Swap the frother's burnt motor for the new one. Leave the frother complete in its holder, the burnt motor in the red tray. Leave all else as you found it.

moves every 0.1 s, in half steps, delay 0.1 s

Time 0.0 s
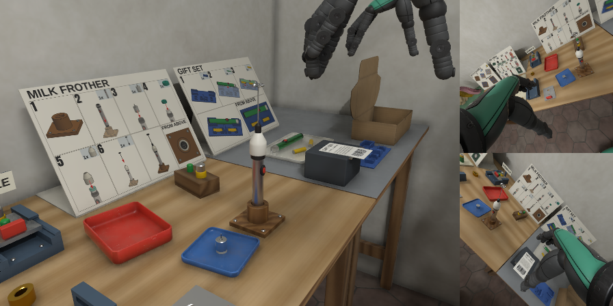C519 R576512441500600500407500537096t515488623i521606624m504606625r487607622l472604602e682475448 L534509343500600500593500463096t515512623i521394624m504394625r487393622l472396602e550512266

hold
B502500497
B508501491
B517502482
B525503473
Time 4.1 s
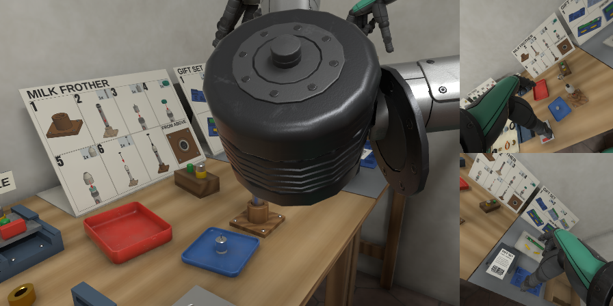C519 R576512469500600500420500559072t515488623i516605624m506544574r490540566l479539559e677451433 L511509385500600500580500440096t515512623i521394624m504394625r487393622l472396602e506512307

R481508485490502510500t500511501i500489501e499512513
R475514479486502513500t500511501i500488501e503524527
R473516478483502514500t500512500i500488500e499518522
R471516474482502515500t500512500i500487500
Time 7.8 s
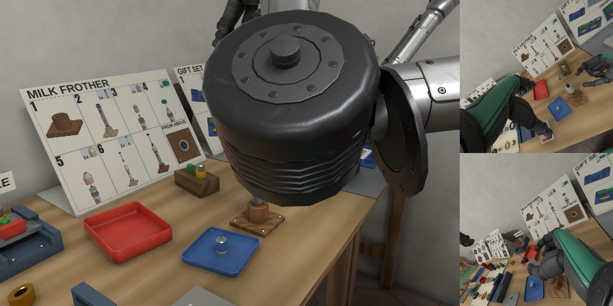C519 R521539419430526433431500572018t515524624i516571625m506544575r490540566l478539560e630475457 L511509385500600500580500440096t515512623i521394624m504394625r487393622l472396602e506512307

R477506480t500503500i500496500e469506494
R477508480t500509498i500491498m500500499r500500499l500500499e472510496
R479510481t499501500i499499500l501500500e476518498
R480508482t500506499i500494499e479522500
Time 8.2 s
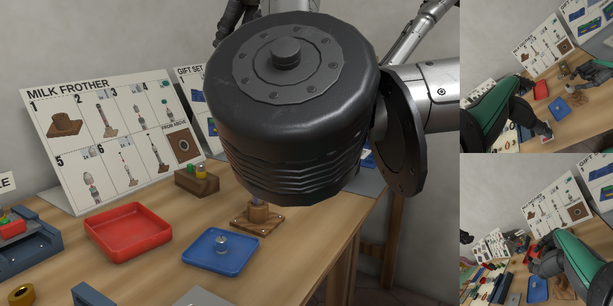C519 R516541416430526433431500572011t515528624i516565625m506544574r490540566l478539560e624477456 L511509385500600500580500440096t515512623i521394624m504394625r487393622l472396602e506512307

R484510484t501515495i502485495m500500497r500500497l500500498
R485504487t500502500i500498500m500500501r499500500l500499500
R492504491t500494502i499507502r500500501l500500501
Rm500500502
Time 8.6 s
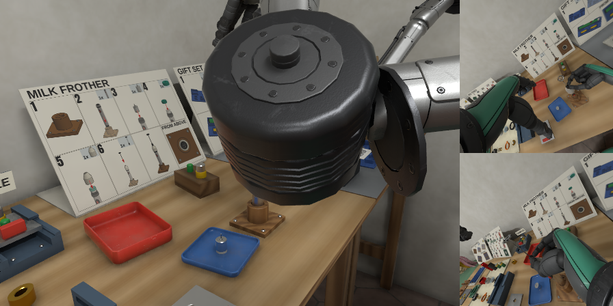C519 R512543412430526433431500572000t516539621i517554622m506544572r490540564l479539558e620480456 L511509385500600500580500440096t515512623i521394624m504394625r487393622l472396602e506512307

hold
Ri500502500
hold
hold
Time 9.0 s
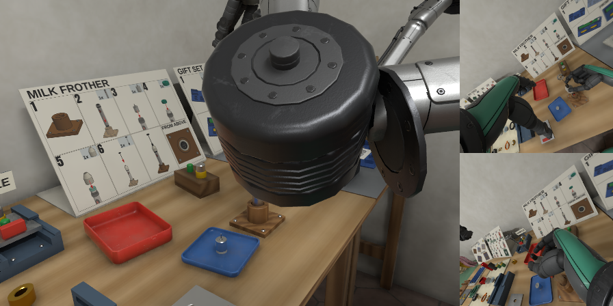C519 R512543412430526433431500572011t515529625i515565625m506544574r490540566l479539560e619480456 L511509385500600500580500440096t515512623i521394624m504394625r487393622l472396602e506512307

hold
R500500500
hold
hold
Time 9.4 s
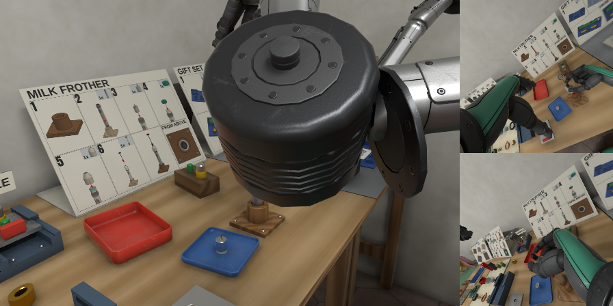C519 R512543412430526433431500572011t515528625i515565625m506544574r490540566l479539560e619480456 L511509385500600500580500440096t515512623i521394624m504394625r487393622l472396602e506512307

hold
R500500500
R499502502
R499504502
hold
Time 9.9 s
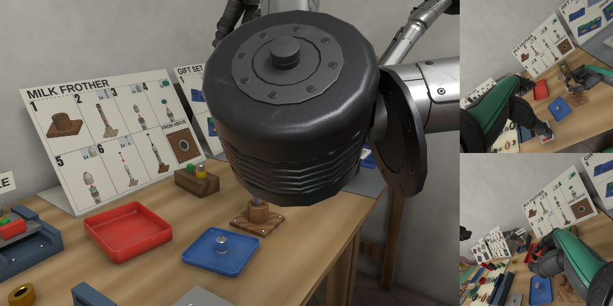C519 R512543412430526433431500572011t515528625i515565625m506544574r490540566l479539560e619480456 L511509385500600500580500440096t515512623i521394624m504394625r487393622l472396602e506512307

hold
R500500500
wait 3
R498500499t500506500i500496500
hold
Rt500506500i500496500
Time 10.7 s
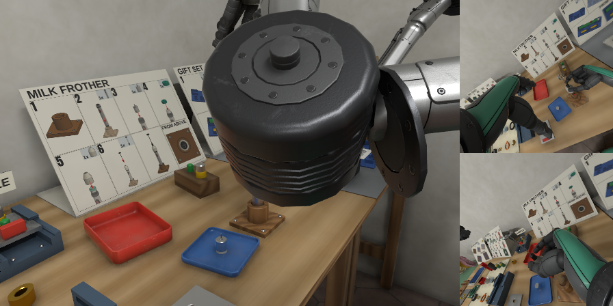C519 R512544412430526433431500572008t515531625i515564625m506544574r490540566l479539560e619481456 L511509385500600500580500440096t515512623i521394624m504394625r487393622l472396602e506512307

Rt499506500i500496500
Rt499505500i500496500
Rt500506499i501495500
Rt501506498i501494498l500500499
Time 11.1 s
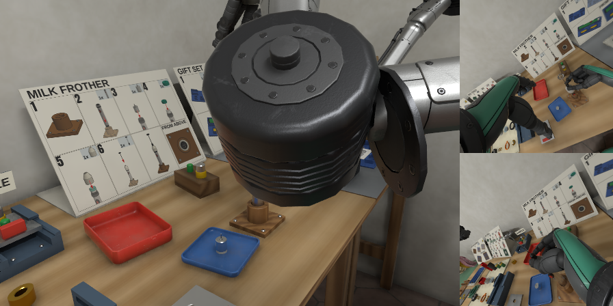C519 R511544412430526433431500572001t515536625i515560626m506544574r490540566l479539560e619481456 L511509385500600500580500440096t515512623i521394624m504394625r487393622l472396602e506512307

Rt502517493i503484493m500500497r500500497l500500497
Rt503526488i505475488
Rt503527487i505474487m500500497r500500497l501500497
Rt503527488i505474488m500500497r500500497l501501497
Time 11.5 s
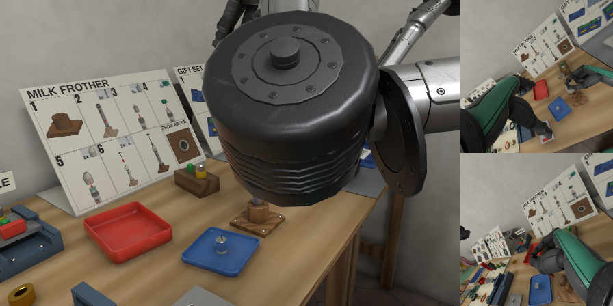C519 R511544412430526433431500572000t515538624i516559625m506544572r490540564l479539557e619481456 L511509385500600500580500440096t515512623i521394624m504394625r487393622l472396602e506512307

Rt503526488m500500497r500500497
Rm500500497r500500497l500500498
Rm500500497r500500497l500500498
hold
Rm500500497r500501497l500501498
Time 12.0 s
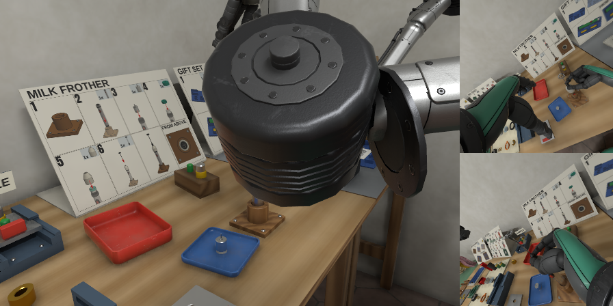C519 R511544412430526433431500572000t515538624i516559625m506544568r490540559l479540554e619481456 L511509385500600500580500440096t515512623i521394624m504394625r487393622l472396602e506512307

hold
R498498499m500500497l500501498
R498496499m500500497r499501499
hold
R501494498
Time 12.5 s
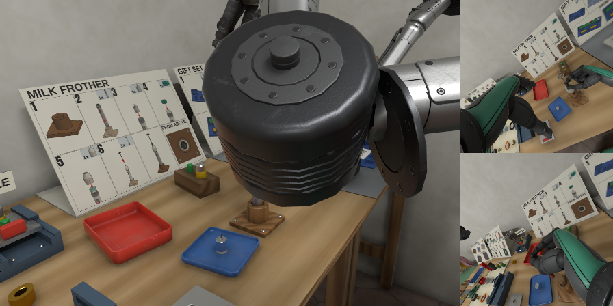C519 R511543412430526433431500572000t515538624i516559625m507544563r490541557l478541551e619481456 L511509385500600500580500440096t515512623i521394624m504394625r487393622l472396602e506512307

Rt504526488m500501499r500501499l500501500
hold
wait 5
Li501500500r500508501l500501501
Li502500500m501500500r500538496l502520507
